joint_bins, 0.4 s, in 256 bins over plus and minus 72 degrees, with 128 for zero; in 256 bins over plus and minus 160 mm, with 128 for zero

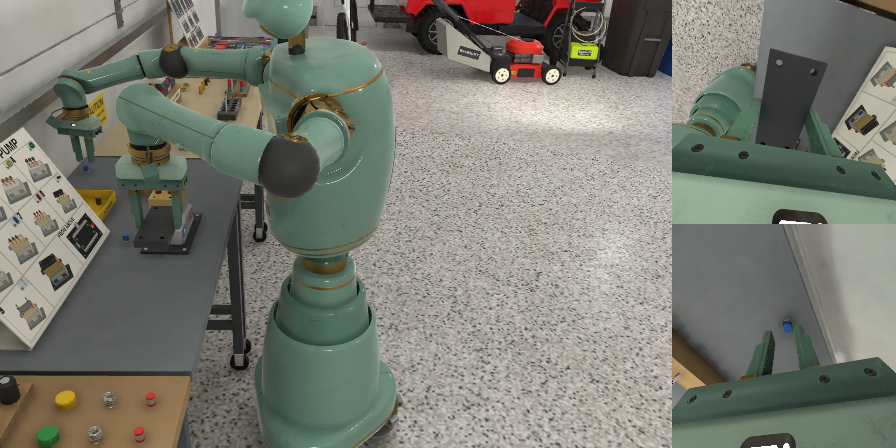R joints 99 34 -112 42 -99 91 -87, 629 -395 899, -1 1 -100, 91 -42 -1, 27. L joints 128 70 -107 122 -114 115 -89, 398 320 1053, 0 0 -100, 98 -21 0, 58. Torso joints 299. Base. Camera 331 1276 1567, -24 -84 -49, -97 25 4

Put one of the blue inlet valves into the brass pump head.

127 123 127 118 130 131 103 62 128 128 128 128 128 128 128 76 128 128 128 128
